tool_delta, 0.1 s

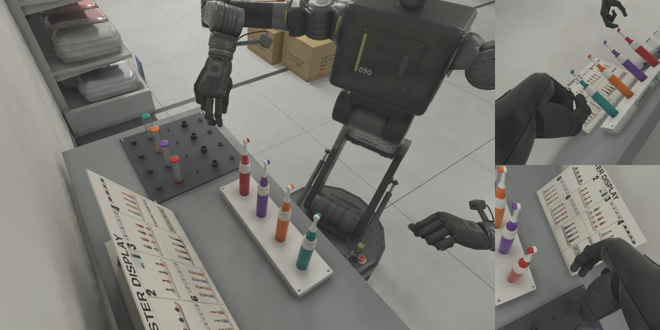R -60 481 643, 0 100 0, -30 0 -95, 39, tips 15 20 124, 24 73 125, 7 73 125, -10 40 66, -21 39 60. L 387 623 372, -79 61 -10, 62 77 -15, 0, tips 35 -65 102, 21 -42 64, 6 -40 64, -10 -38 59, -22 -37 55. Base. Camera 741, 1 72 70, 100 -2 0

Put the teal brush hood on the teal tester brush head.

R452479512500500500501t500500500i500499500m500500500r500501499l500500499 L500500500500500500500t500500499m500500500r500500500l500500500 B500500500
